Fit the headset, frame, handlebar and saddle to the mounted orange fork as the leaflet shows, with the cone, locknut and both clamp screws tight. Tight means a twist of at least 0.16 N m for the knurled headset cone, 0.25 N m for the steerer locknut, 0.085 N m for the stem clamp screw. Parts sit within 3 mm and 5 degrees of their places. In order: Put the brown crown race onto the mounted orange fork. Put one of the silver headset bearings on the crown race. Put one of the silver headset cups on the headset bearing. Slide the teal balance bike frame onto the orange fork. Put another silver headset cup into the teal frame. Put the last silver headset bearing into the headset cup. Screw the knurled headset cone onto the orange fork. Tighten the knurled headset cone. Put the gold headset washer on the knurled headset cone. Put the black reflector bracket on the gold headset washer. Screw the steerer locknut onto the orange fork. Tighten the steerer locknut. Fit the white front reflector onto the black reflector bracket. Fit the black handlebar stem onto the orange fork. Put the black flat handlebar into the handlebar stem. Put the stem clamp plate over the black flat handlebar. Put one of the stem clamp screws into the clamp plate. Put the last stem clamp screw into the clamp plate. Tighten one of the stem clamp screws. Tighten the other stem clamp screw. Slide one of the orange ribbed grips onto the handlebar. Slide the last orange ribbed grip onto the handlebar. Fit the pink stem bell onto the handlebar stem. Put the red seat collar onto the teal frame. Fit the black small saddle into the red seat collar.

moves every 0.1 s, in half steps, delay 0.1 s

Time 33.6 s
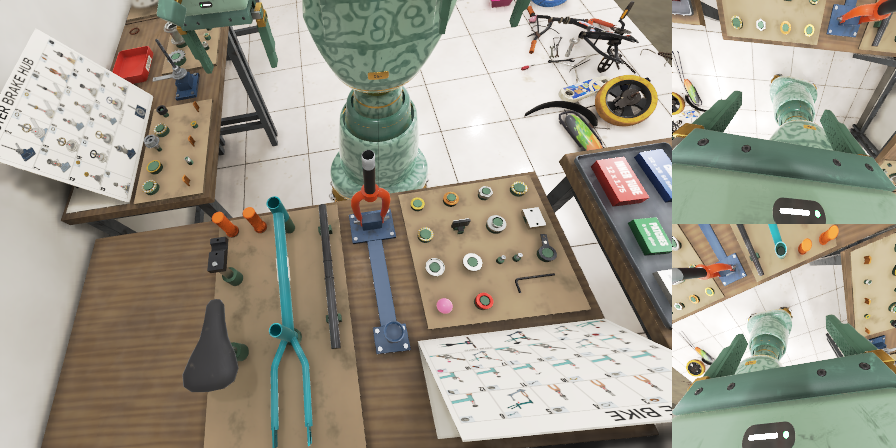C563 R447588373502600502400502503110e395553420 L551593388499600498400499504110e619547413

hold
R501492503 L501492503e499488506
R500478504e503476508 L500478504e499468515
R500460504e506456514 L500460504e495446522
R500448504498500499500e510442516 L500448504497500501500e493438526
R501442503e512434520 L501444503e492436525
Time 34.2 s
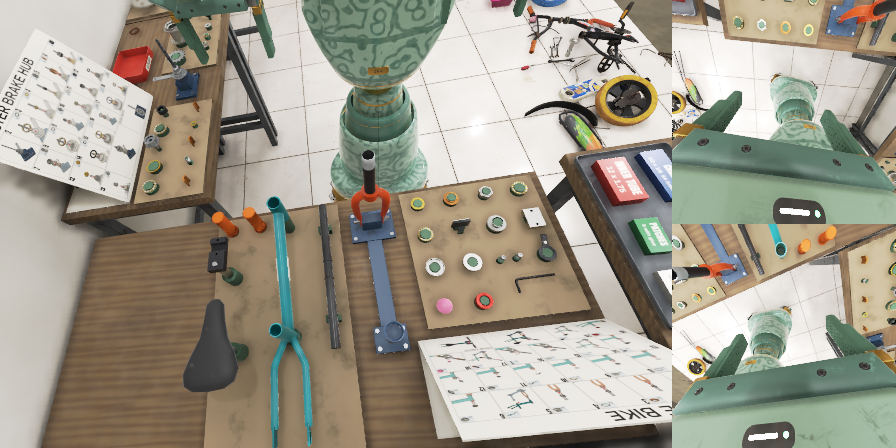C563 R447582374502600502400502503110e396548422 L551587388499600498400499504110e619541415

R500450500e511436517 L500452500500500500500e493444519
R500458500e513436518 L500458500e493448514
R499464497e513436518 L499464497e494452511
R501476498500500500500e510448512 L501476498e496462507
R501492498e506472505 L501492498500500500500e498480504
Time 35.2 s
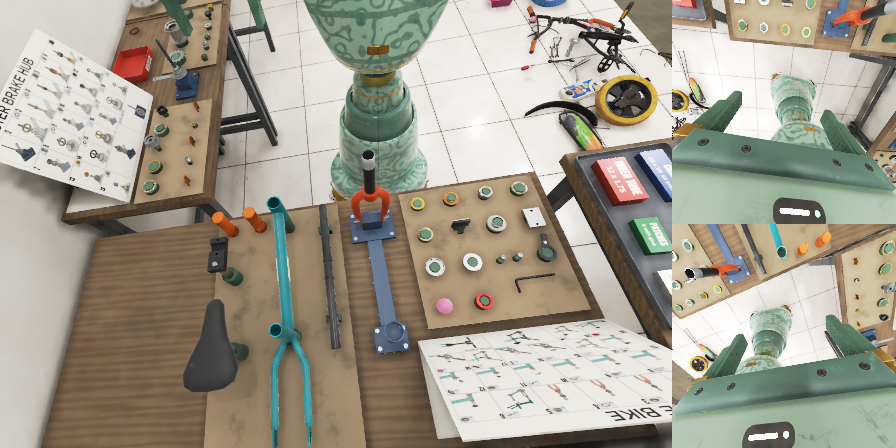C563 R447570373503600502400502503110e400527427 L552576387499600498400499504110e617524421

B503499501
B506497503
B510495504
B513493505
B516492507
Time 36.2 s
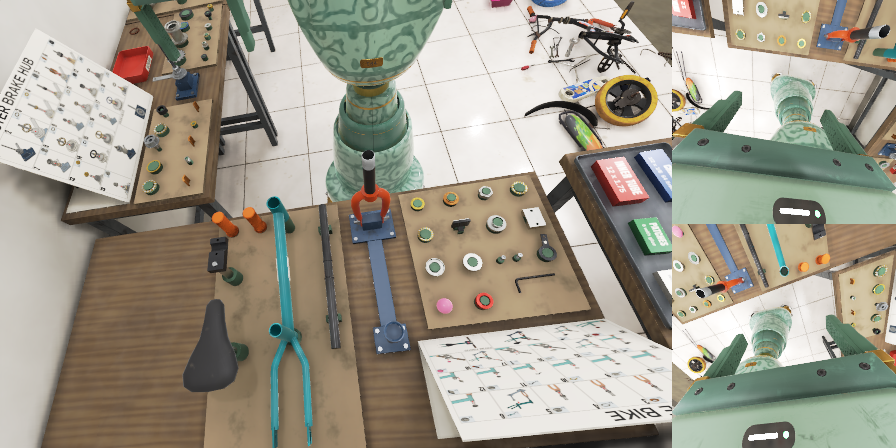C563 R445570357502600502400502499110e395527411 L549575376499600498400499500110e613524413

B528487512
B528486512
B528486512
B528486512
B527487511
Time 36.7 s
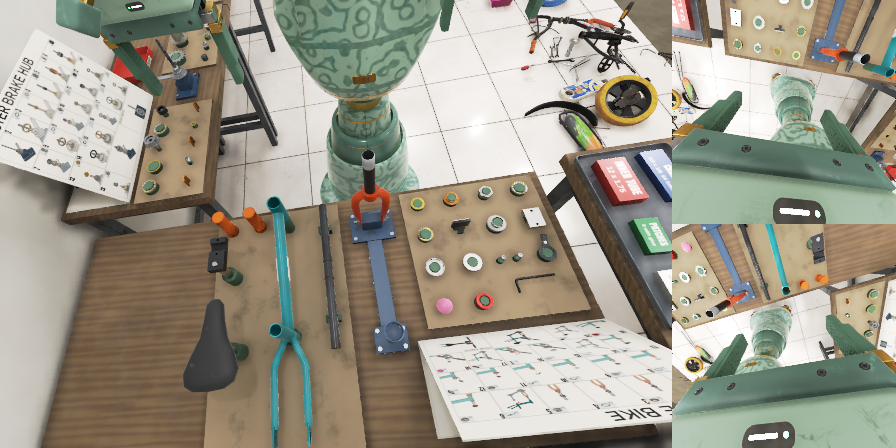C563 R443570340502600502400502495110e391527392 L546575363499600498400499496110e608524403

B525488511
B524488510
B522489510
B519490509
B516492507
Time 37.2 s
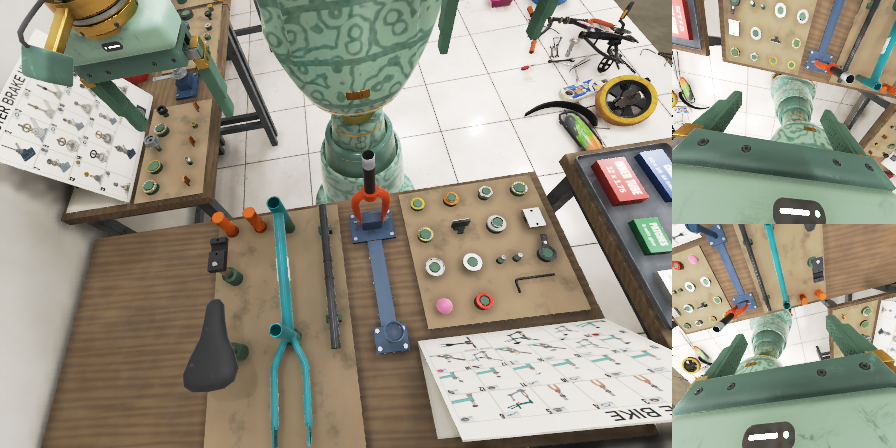C563 R442570325502600502400503491110e388527374 L544575352499600498400499492110e605524394

B513494505
B510495504
B507496503
hold
hold
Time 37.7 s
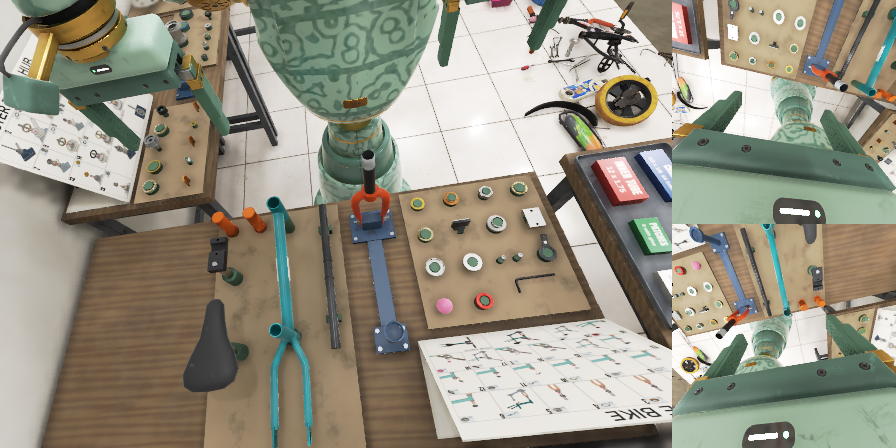C563 R442570318502600502401503489110e387527366 L543575347499600498400499490110e603524389

hold
hold
hold
hold
R502500501
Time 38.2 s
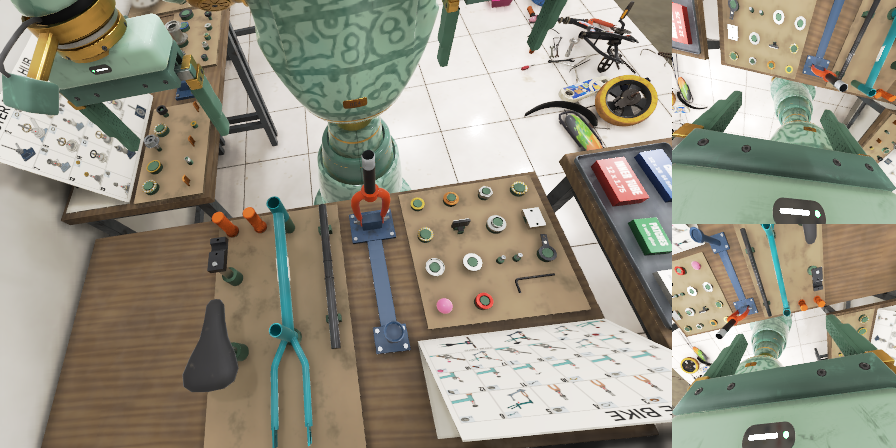C563 R442570318502600502401502489110e387527365 L543575347499600498400499490110e603524389

R505502503501502498500
R511506501501504494500
R516512499502506492500
R522516500502508488500e498508495
R531520500504512484500e498510495
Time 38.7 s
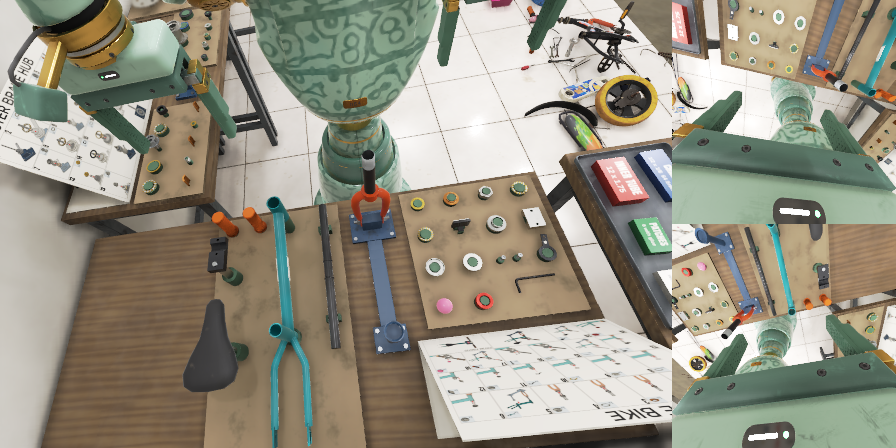C563 R445572318507600503401507493110e387529364 L543575347499600498400499490110e603524389

R538522501506516480500e496516491
R546524503508520477500e495522488
R552524504509524473500e495524488
R558524505514528469500e494530486
R566522507518532465500e495532484
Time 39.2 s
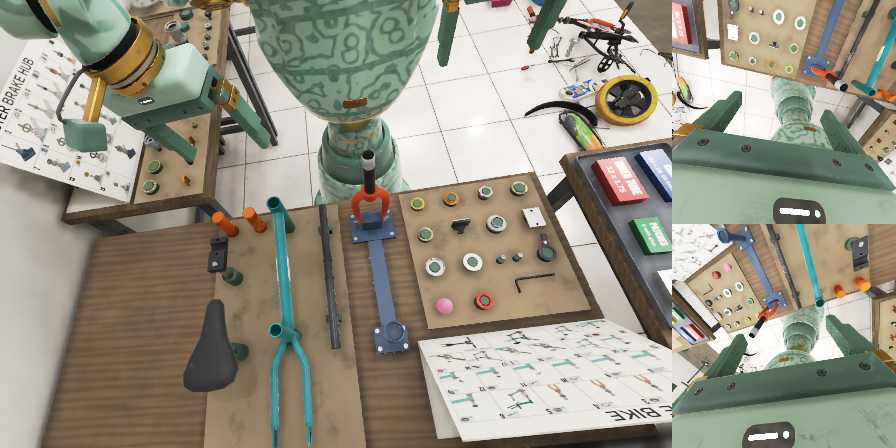C563 R456578318527596507404526511110e386533362 L543575347499600498400499490110e603524389

R571518510524538463500e490534488
R574514509530542459500e491538486
R577506508536548456500e490538488
R578498507544554455500
R577490504554558453500
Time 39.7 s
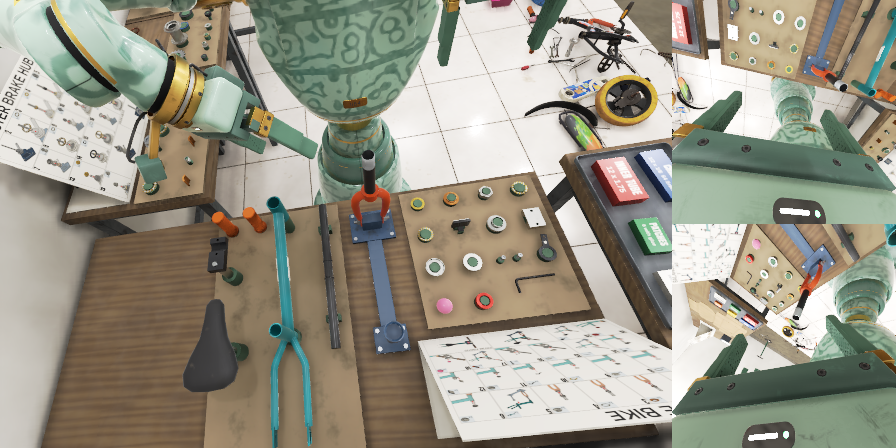C563 R475582320562578513430547554110e385541358 L543575347499600498400499490110e603524389

R573484495562560451500
R564478486571564451500
R553472476579566451500
R541472465589568450500
R528476451596568451500
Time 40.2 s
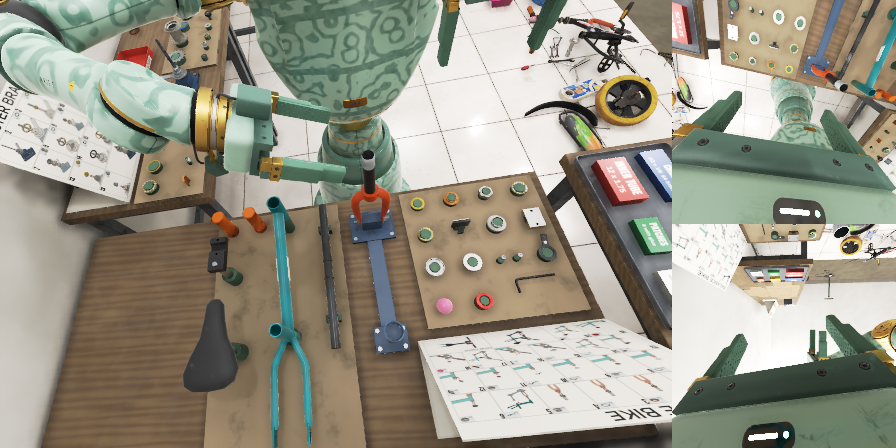C563 R491577316592538504490513599110e382554356 L543575347499600498400499490110e603524389

R512486438603568450500
R493498427611568447500
R476516420614568446500
R460536416616570445500
R448554419614570445500
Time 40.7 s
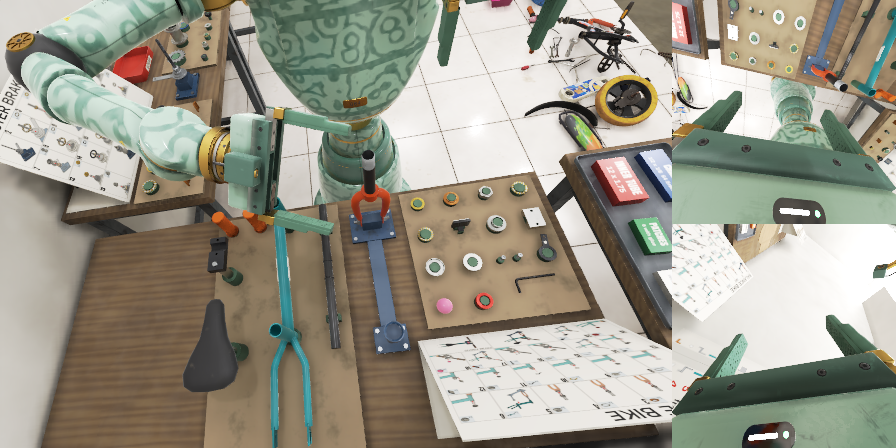C563 R491578299593508465528422556110e379567357 L543575347499600498400499490110e603524389

R436572424615572443500e488554514
R426582434611574443500e491546513
R420582445605576442500e494542512
R425576459593574447500e501540507
R432566471581572452500e508536502
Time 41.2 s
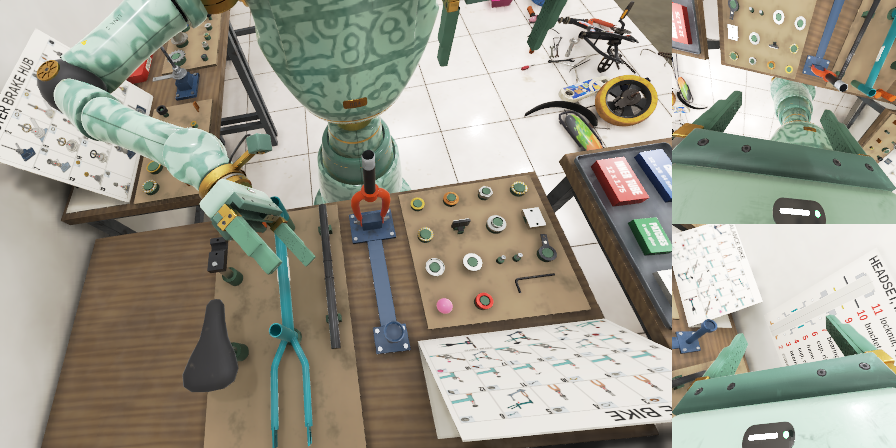C563 R473597282562524426481412455110e377579360 L543575347499600497400499490110e603524389

R441550483572568456500e513532496
R449534494563564461500e515528492
R457524505559558465500e519528490
R463516515553552471500e521526490
R466514523550546477500e521526490
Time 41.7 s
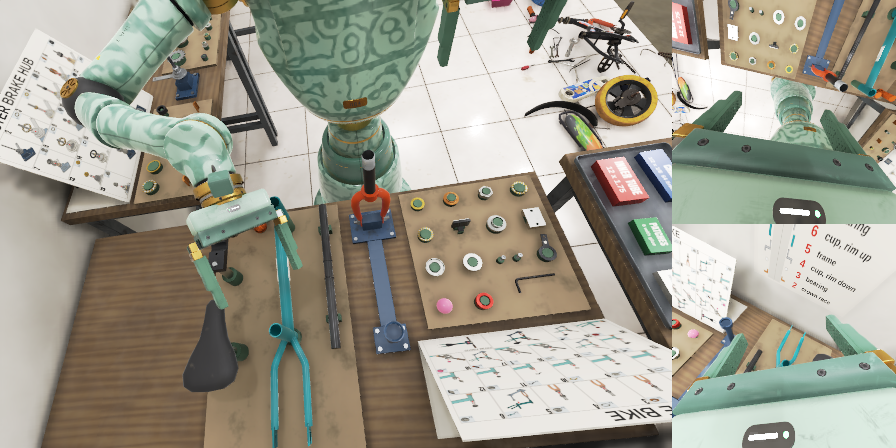C563 R460607280532554423426464444110e379587359 L543575347499600498400499490110e603524389

R465516529548540482500e520526492
R464522535546536486500e515528497
R459526540544532489500e512526502
R457530543541528494500e509526505
R455532544538526497500e505524507
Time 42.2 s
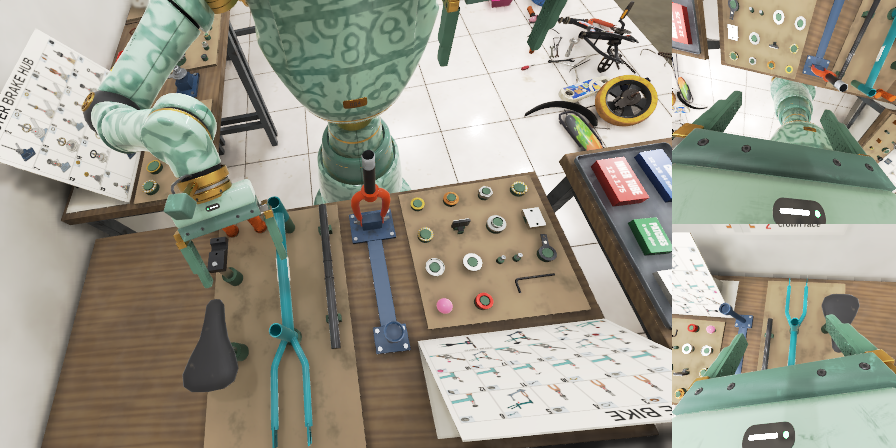C563 R451613288519579442407496464110e383594359 L543575347499600498400499490110e603524389

R455534544536522501500e502524510
R455532540532518503500e501522512
R456532538528516503500e500520513
R459528535524514506500e498518512
R463524533521510507500e497514510
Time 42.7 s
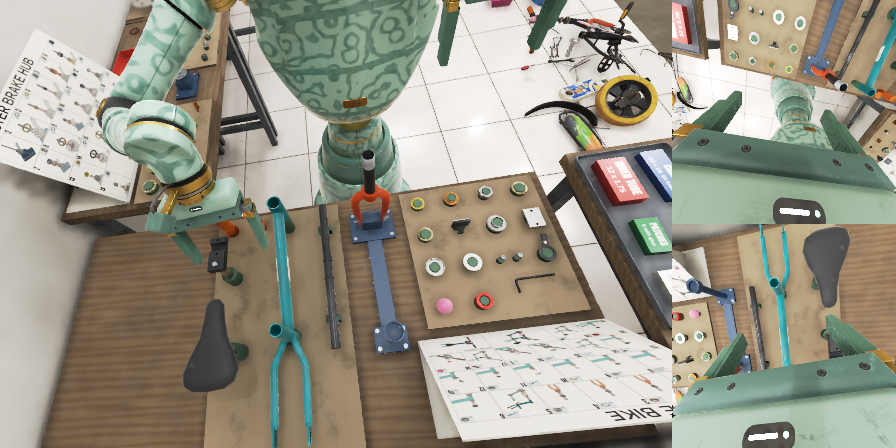C563 R439621298511593464402504481110e383600362 L543575347499600498400499490110e603524389

R468520526518508505500e497512510
R474516520514508503500e497510510
R481510515510506503500e499506506
R487506511e498504504
R493504505504502502500e499502502
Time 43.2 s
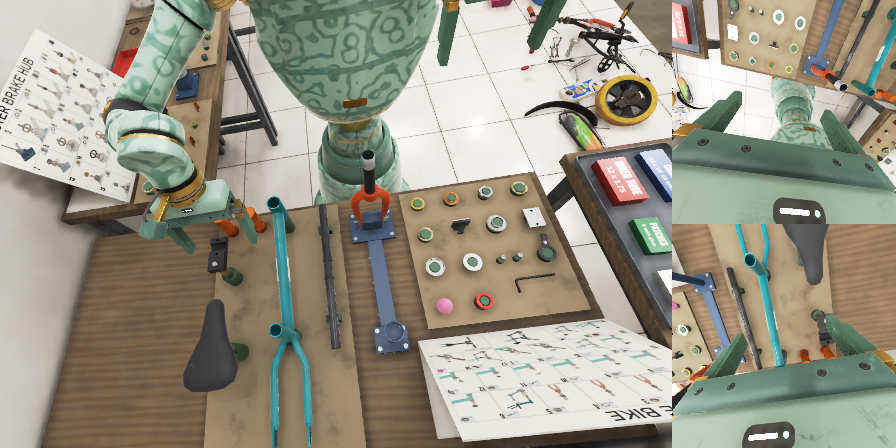C563 R432626304506597475401503488110e383604365 L543575347499600497400499490110e603524389

R496502503
hold
hold
hold
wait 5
L504534505495504502460
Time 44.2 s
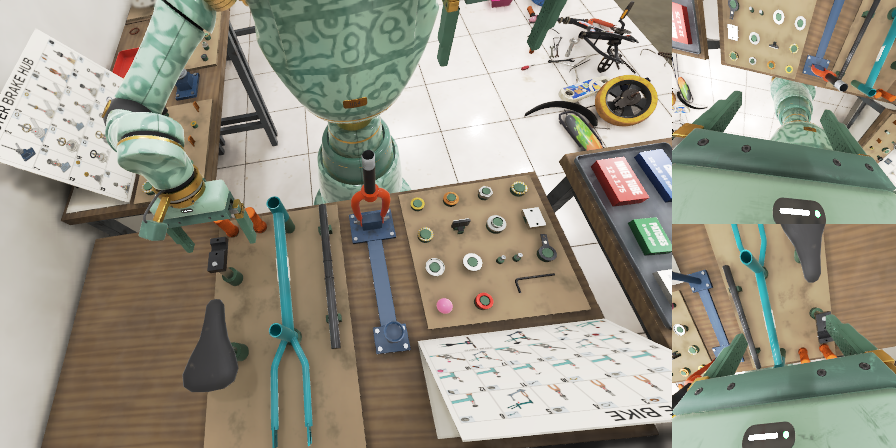C563 R432626304505597477401502488110e382604365 L543575347499600498400499490110e603524389

L510572507487508504460
L513598509481512506460
R502498501 L514606507478514507483
L513608500478514507500
L514608491479514505500
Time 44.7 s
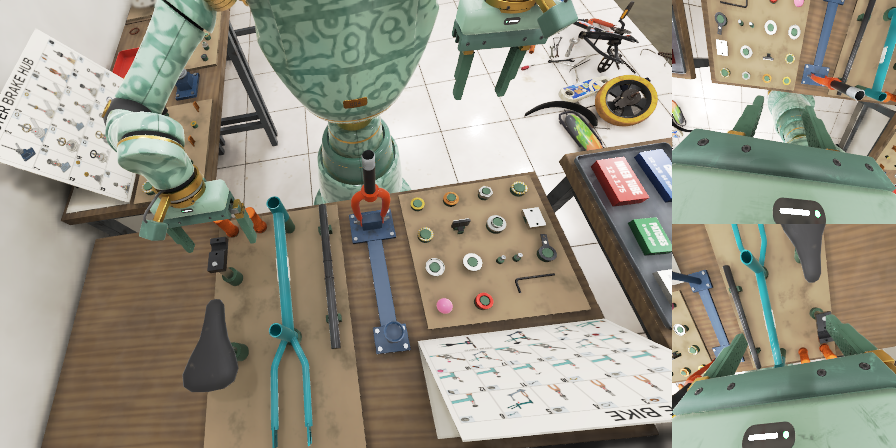C563 R432626304505597477401502488110e382604365 L545597348494599484400494500054e612536389

L514604478478514504500
L514598469478512504500
L516588470480512503500
L516584474483510502500
L518594482480510503500
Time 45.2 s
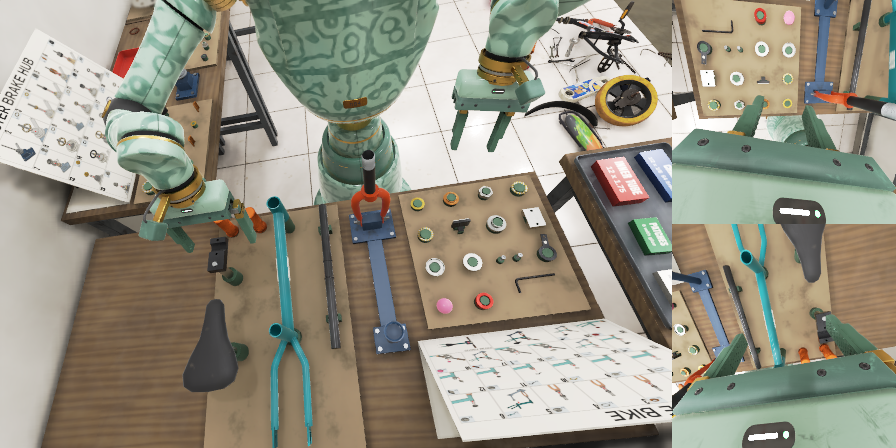C563 R432626304505597477401502488110e382604365 L549622342488594468401492513054e619556390

L521602490478512502500
L521596504479512501500
L518586514479510501500
L516582526479508501500
L514584539481508501500
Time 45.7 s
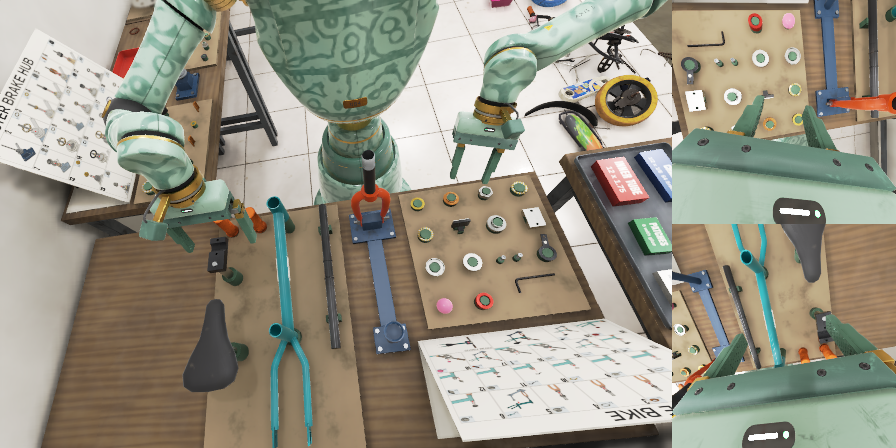C563 R432626304505597477401502488110e382604365 L553646342483587454403494524054e623573396

L508586549482508500500e508548536
L505584552482508500500e501546528
L504588545480508499500
L507594535480510499500
L506588523487508500500
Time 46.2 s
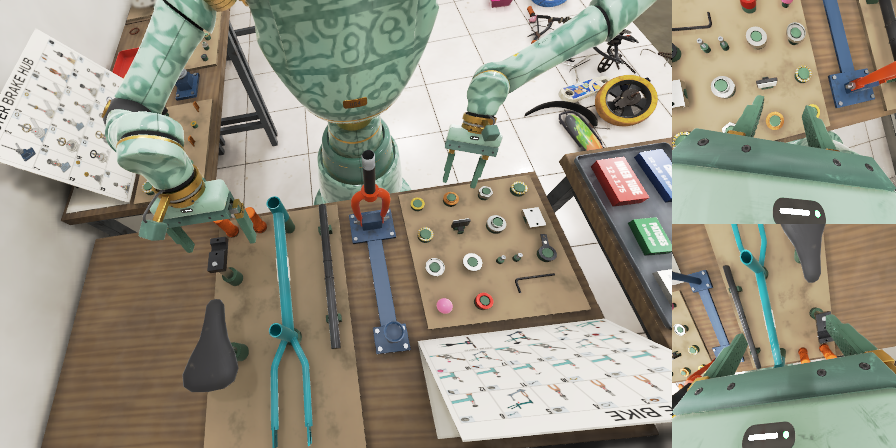C563 R432626304505597476401502488110e382604365 L554668354479578441405498532054e624587404

L502572513493504501500
L503542504
L502514501
hold
hold
hold
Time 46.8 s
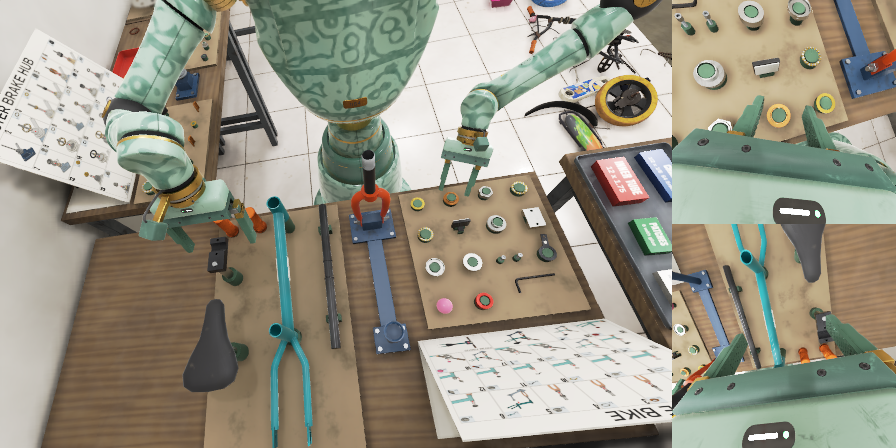C563 R432626304505597476401502488110e382604365 L555681356477575438406500534054e622596406

L500522500e493510487
L502544501
L502546501
L501538503
L499522502
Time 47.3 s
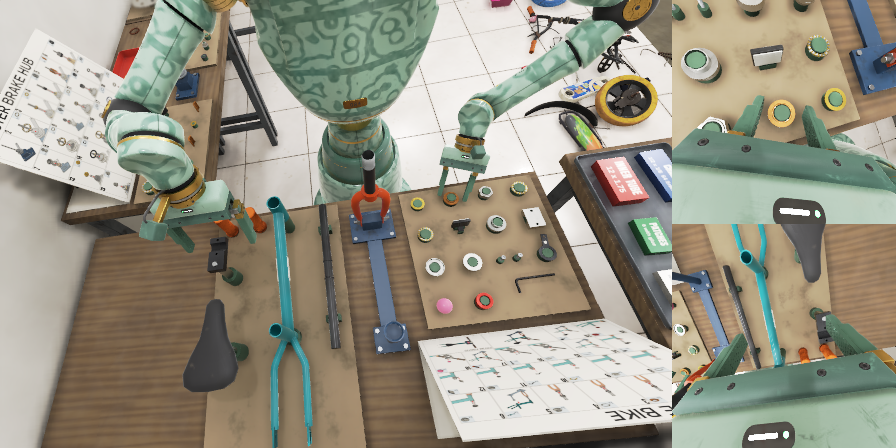C563 R432626304505597477401502488110e382604365 L555689356477575438406500534054e620599404

hold
hold
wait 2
L500498500500500500460
L500498500500500500460
L500500500500500500460
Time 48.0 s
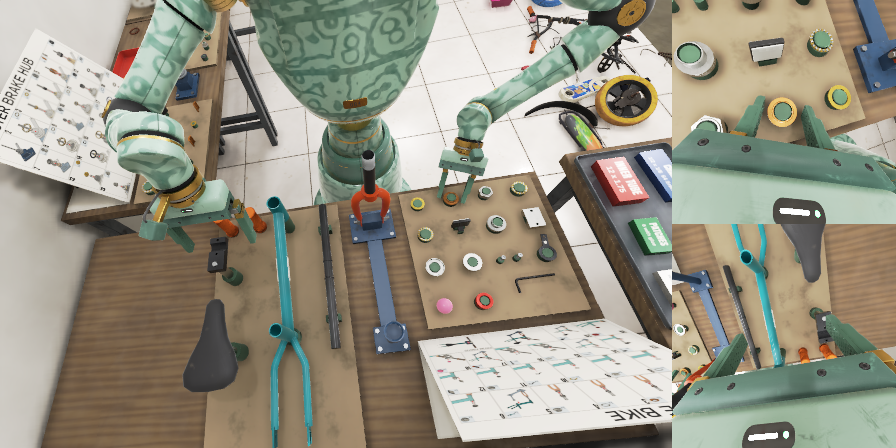C563 R432626304505597476401502488110e382604365 L555690356477575438406500534040e619601403

hold
hold
hold
L499482502
L499464502
L502452501
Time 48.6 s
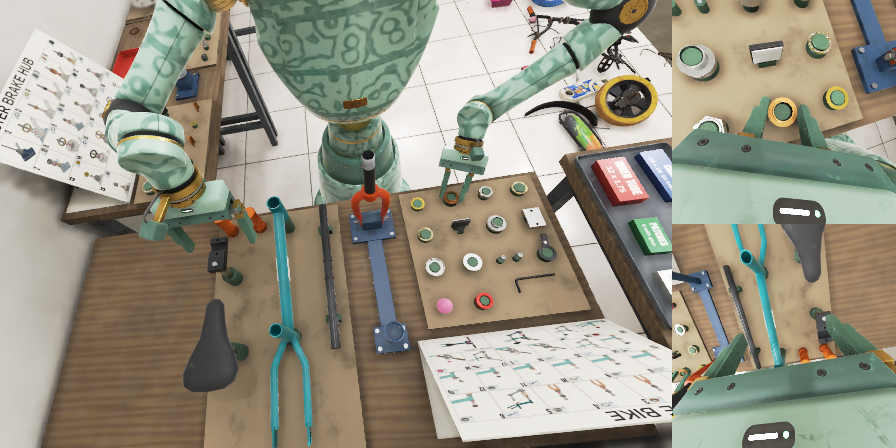C563 R432626304505597477401502488110e382604365 L555688357477575438406500534040e619600404

L500450500e513470505
L500466500
hold
hold
hold
L486472497502504496500
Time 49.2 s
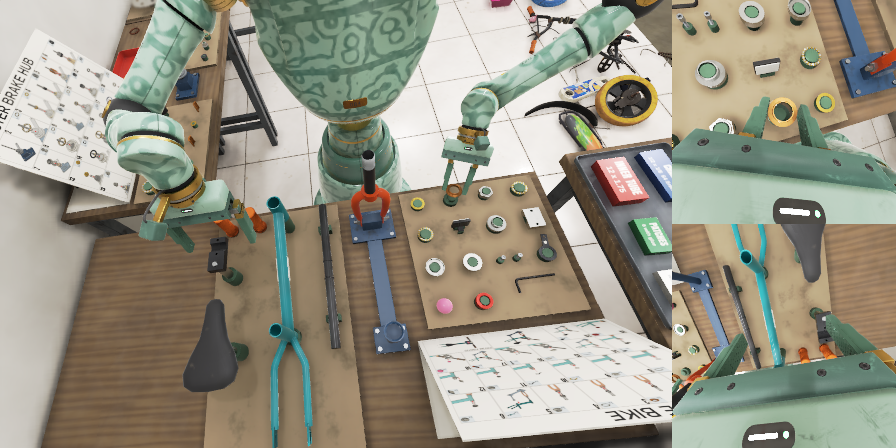C563 R432626304505597477401502488110e382604365 L555680357477575438406500534040e622595405

L469442491505510496500
L460422481505514494500
L455416474505514494500e497460458
L455416461507514495500
L457418448506516497500
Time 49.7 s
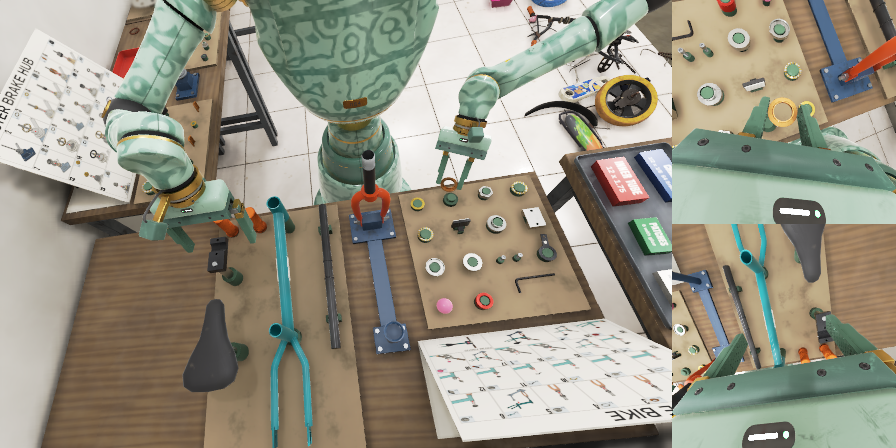C563 R432626305505597476401502488110e382604365 L547666353475578443409502542040e622589400

L456418446506516497500
L455420452505514496500
L449416460505514496500e468438436
L443414470506516497500e463428438
L441412483506516497500
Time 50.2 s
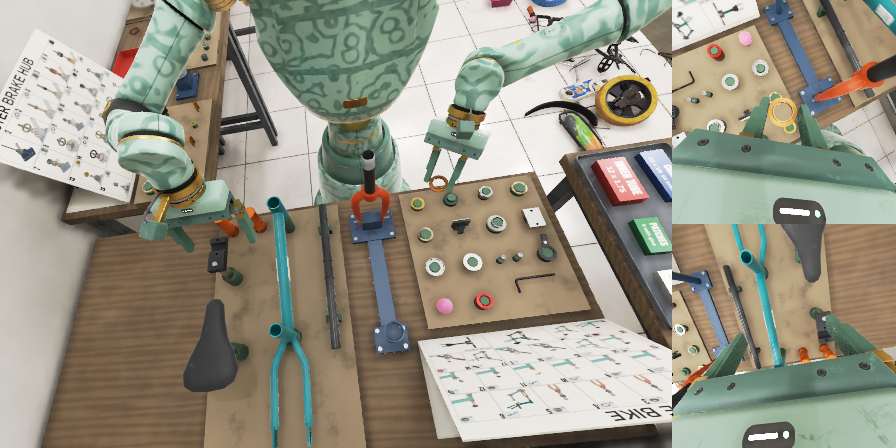C563 R432626304505597476401502488110e382604365 L535644341471582451416503554040e617575384

L440412494506516497500
L441412505506518497500
L441412514506518497500
L439412522506518497500
L433420524505520498500
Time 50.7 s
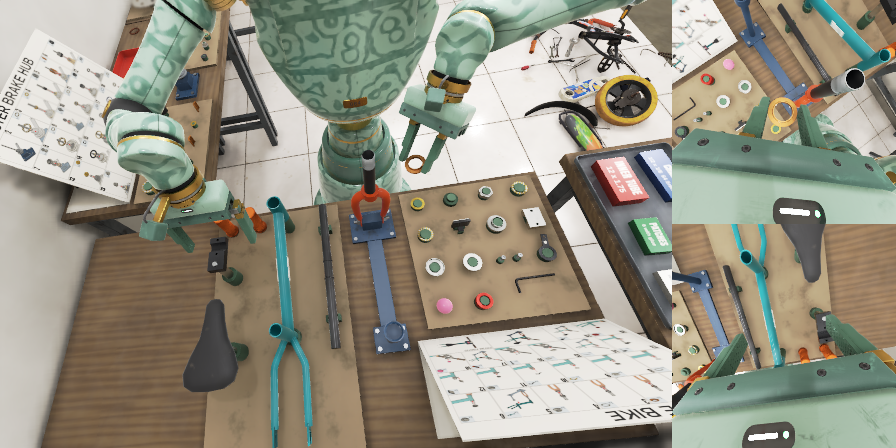C563 R432626304505597477401502488110e383604365 L519621340467585460426502567040e606555373

L420440510507520499500
L412464495507518499500
L430500488504514500500
L457528491502508501500
L484528496
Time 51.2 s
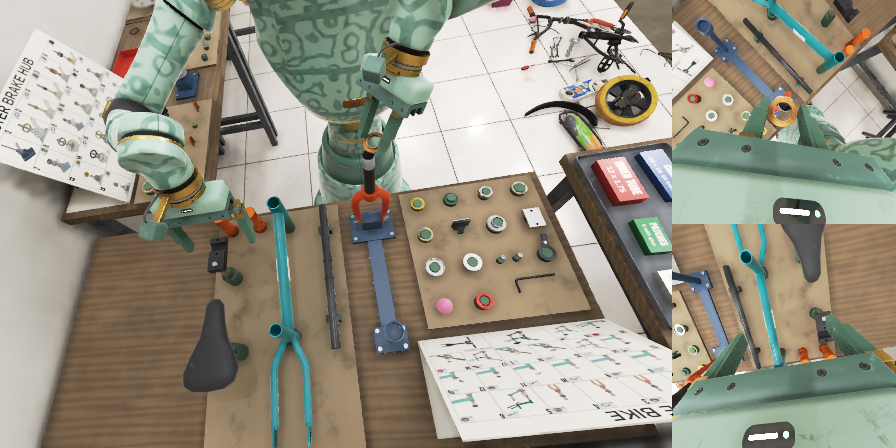C563 R431626304505597477401502488110e383604365 L499609341463588470437500578040e590544364

hold
L500500500
hold
hold
hold
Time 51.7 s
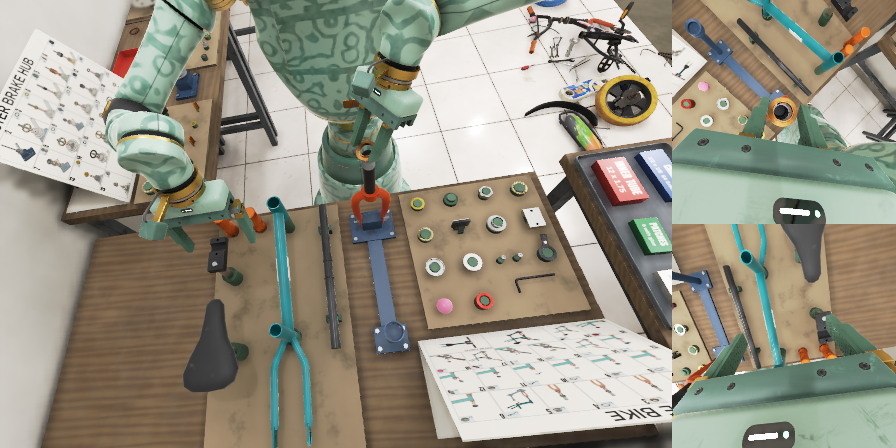C563 R432626304505597477401502488110e383604365 L497613340462588471438499579040e588547362

L500508500
L498516499
L498516499498500499500
L500512500
L504506502e502496501
L506502505499500502500
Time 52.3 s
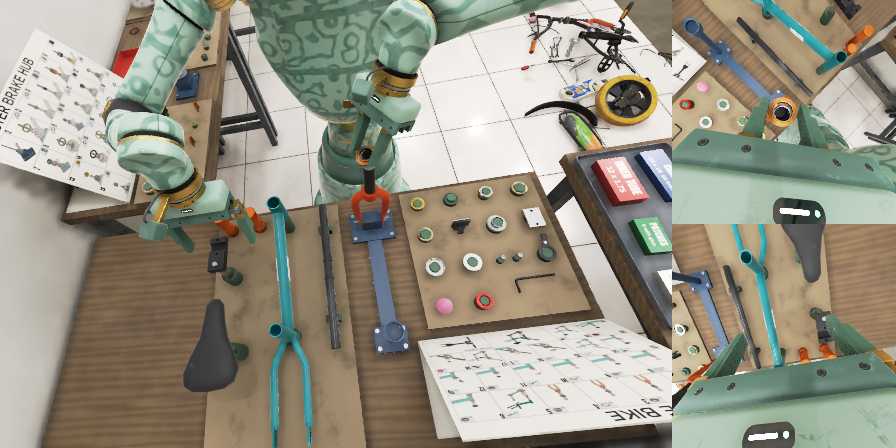C563 R432626304505597477401502488110e382604365 L497616340463588470438500579040e587549361

L506502505493500510500
L504504502485500519500
L502502501481500524500
L502502501482500522500
L500504500488500514500
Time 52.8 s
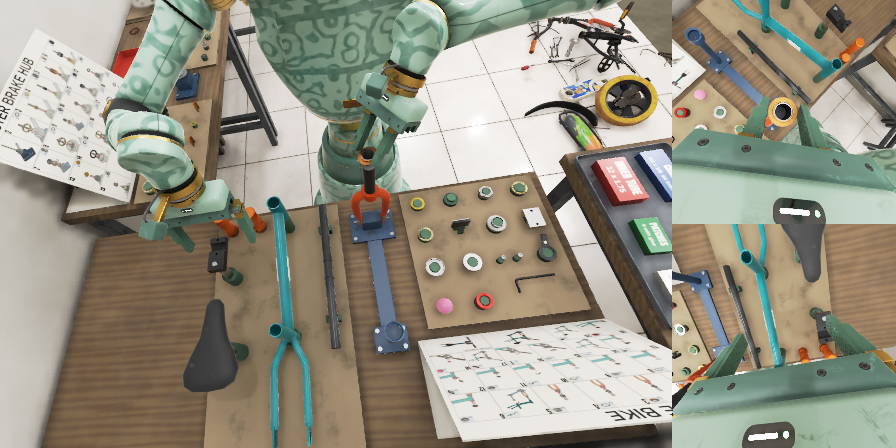C563 R432626305505597476401502488110e382604365 L498616341453580463438500579040e594555363

L498504499
hold
hold
L500528500
L500554500
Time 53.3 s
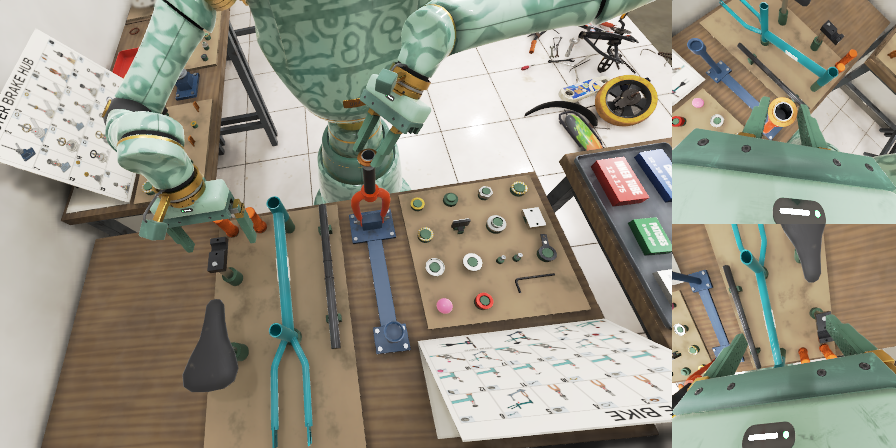C563 R432626305505597476401502488110e383604365 L498617341448575459438500579040e597560364

L500570500
L500572500
L500576500
L500576500
L500564500
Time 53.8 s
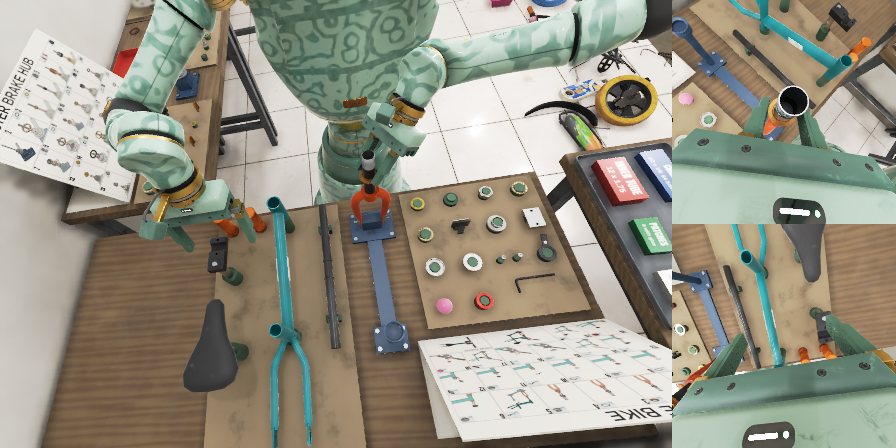C563 R432626305505597476401502488110e382604365 L498634341448575459438500579040e596575364

L500550500e495532502
L500536500e496520500
L500528500e497518501
L500516500e499512502
L500516500e496510500
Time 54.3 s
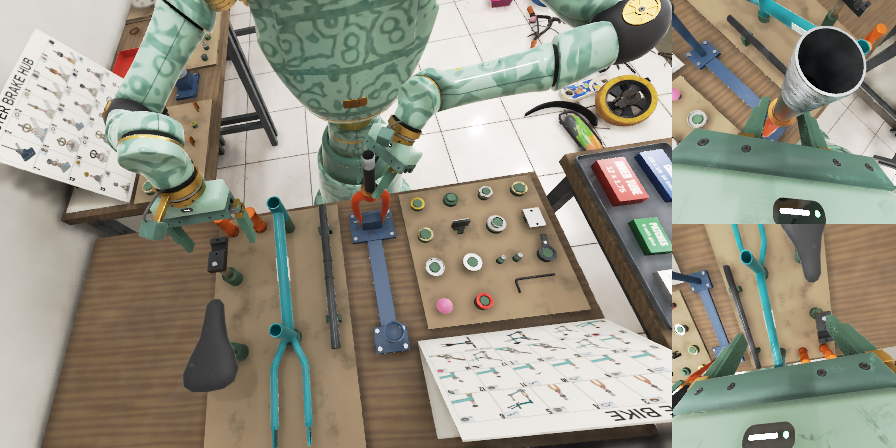C563 R432626305505597476401502488110e382604365 L498646341448574458438501579040e596584365

hold
L500516500504500497500
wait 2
L500506500
L500498500
L500496500
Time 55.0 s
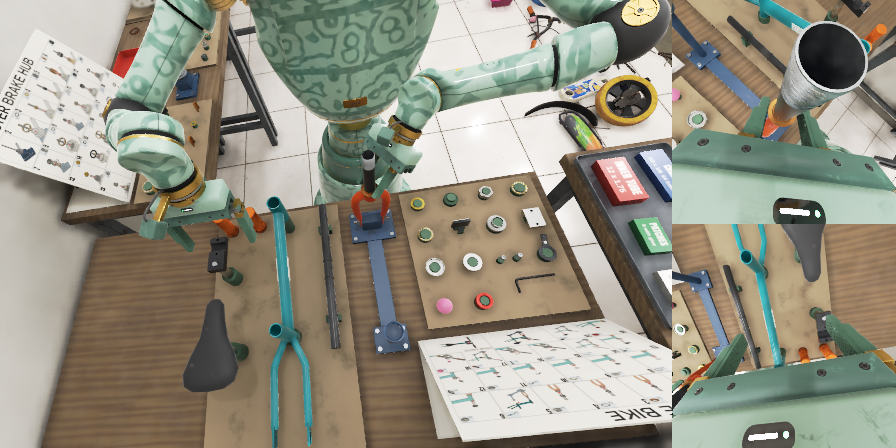C563 R432626305505597476401502488110e382604365 L498646341448574458438501579040e596584365

hold
hold
hold
L500496500500500500514
hold
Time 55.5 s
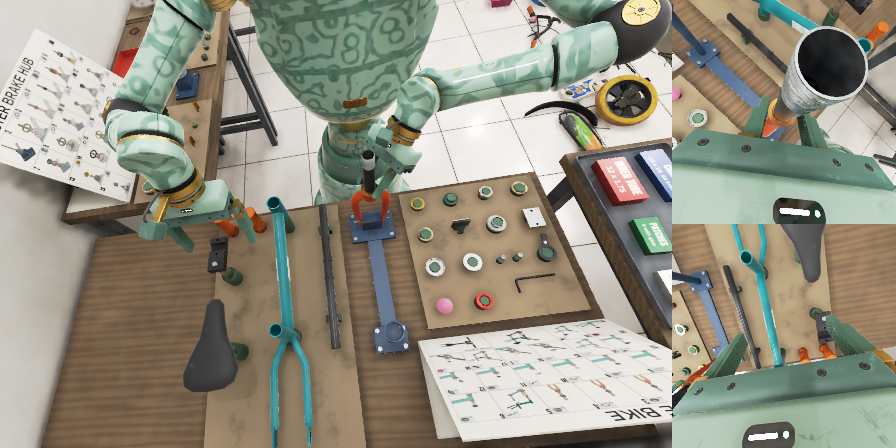C563 R432626304505597476401502488110e382604365 L498646341449575459438501579040e595583364

hold
hold
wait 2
L513476514
L533460524500498500500
L563472522503490499500
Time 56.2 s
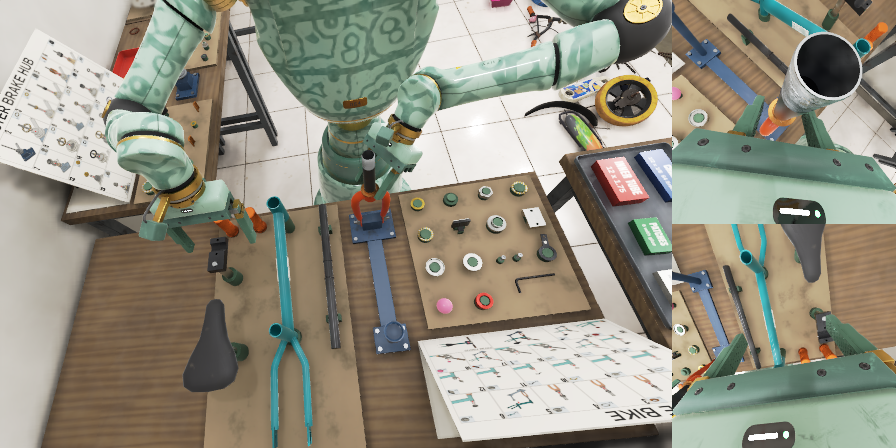C563 R432626304505597477401502488110e382604365 L499644342449575459438501579054e596582365

L587500514504480497500
L595522504504474497500e563502562
L592532496504472497500
L592534496504472497500
L597536501504472497500
